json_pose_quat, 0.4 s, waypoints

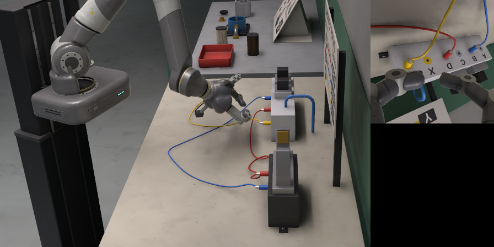R 501 325 106, 34 72 -60, -67 63 38, 20, tips 0 -23 158, 30 122 158, 0 20 160, -30 124 158. Base. Camera 1384 -1235 962, -53 72 -45, 83 55 -8
{"arm": {"position": [0.501, 0.325, 0.106], "rotation": [0.308, -0.277, 0.850, 0.326], "gripper": 0.020, "thumb": [0.000, -0.023, 0.158], "index": [0.030, 0.122, 0.158], "middle": [0.000, 0.020, 0.160], "ring": [-0.030, 0.124, 0.158]}, "base": [0.000, 0.000, 0.000]}

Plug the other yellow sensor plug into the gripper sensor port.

{"arm": {"position": [0.459, 0.363, 0.130], "rotation": [0.376, -0.524, 0.734, 0.214], "thumb": [0.000, -0.023, 0.157], "index": [0.030, 0.123, 0.157], "ring": [-0.030, 0.124, 0.157]}, "base": [0.000, 0.000, -0.001]}
